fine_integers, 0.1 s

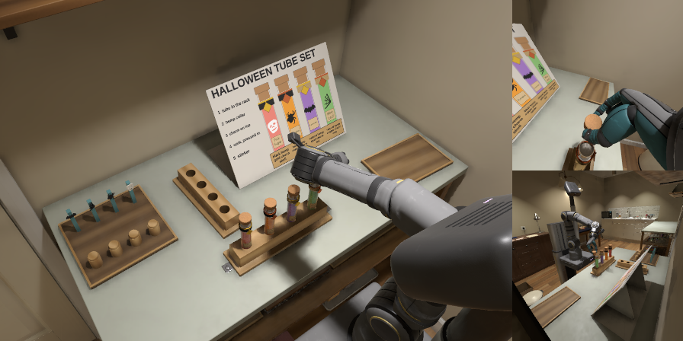R 410 -115 192, 49 -14 -86, -26 -96 1, 14, tips 13 20 104, 14 55 105, 5 38 53. Base. Camera -71 432 960, 55 -39 -74, -58 -82 0
40999,-11522,19190,29339,-3925,7975,1389,1341,1993,10433,1386,5508,10505,519,3777,5250,0,0,0

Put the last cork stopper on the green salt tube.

40937,-8918,19115,29388,-3925,7923,0,1452,3814,9943,1546,3906,9936,518,3728,5315,1,-21,1
